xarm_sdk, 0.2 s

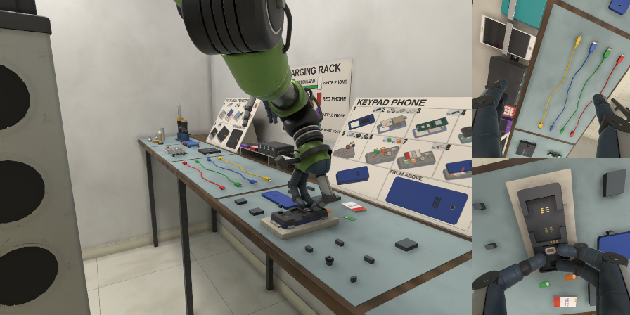R 389 -144 29, 0 0 -100, 34 94 0, 14, tips 0 -16 129, 12 16 131, -12 14 130. L 638 238 186, 0 0 -100, -100 0 0, 126, tips 0 75 145, 12 -74 147, -12 -74 147. Base. Camera -132 -477 280, 66 72 -21, 74 -68 -2
right.set_servo_cartesian([389.4, -143.8, 29.3, -179.7, 0.1, 159.8])
right.set_gripper_position(92)
right.move_thumb(0.0, -15.8, 129.4)
right.move_index(11.5, 16.2, 131.1)
right.move_middle(-11.5, 13.6, 129.6)
left.set_servo_cartesian([637.7, 238.4, 186.4, 179.8, 0.0, -90.0])
left.set_gripper_position(850)
left.move_thumb(0.0, 75.2, 145.4)
left.move_index(11.5, -74.1, 146.5)
left.move_middle(-11.5, -74.1, 146.5)
base.move(0.0, 0.0, 0.0)

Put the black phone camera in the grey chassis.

right.set_servo_cartesian([389.3, -143.8, 30.5, -179.8, 0.1, 159.8])
right.set_gripper_position(98)
right.move_thumb(0.0, -15.7, 129.4)
right.move_index(11.5, 15.9, 131.2)
right.move_middle(-11.5, 15.1, 129.7)
left.set_servo_cartesian([637.8, 238.4, 186.4, 179.8, 0.0, -90.0])
base.move(-0.2, 0.1, 0.0)
